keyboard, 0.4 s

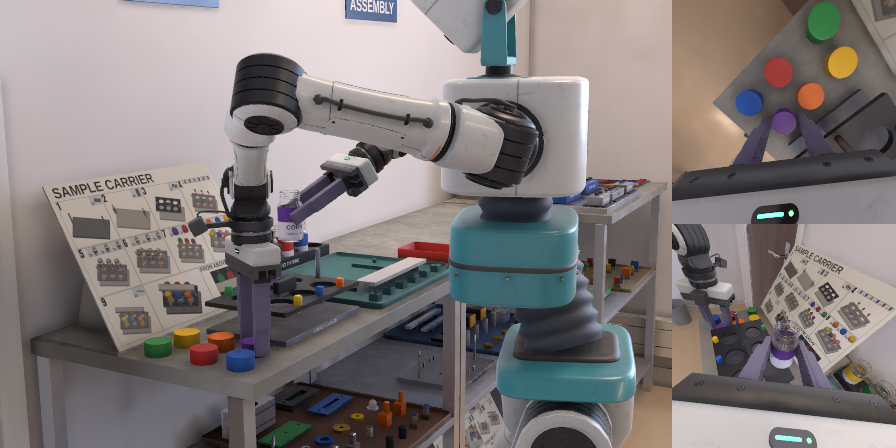R -87 265 1638, -77 50 -39, -45 -1 89, 46. L -137 427 1358, 0 100 0, -44 0 90, 53. Base. Camera 446, 0 17 99, 100 2 0

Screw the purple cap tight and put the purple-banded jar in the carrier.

R> a6 s40 q5 x10
